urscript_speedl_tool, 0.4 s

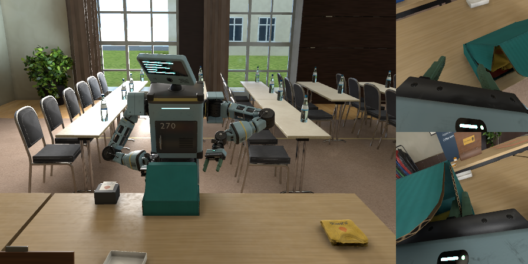R -270 789 1715, -6 13 -99, -100 7 7, 3. L 77 736 1742, -29 62 -73, -82 24 53, 75. Base. Camera 941, 0 29 96, 100 -1 0

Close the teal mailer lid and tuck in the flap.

speedl(in_tool([0.000, 0.000, 0.000, 0.00, 0.00, 0.00]), a=5) # right
rq_move(245) # right
speedl(in_tool([0.055, -0.009, -0.015, -0.35, -0.38, 0.40]), a=5) # left
rq_move(81) # left
set_base([0.000, 0.000, 0.000])
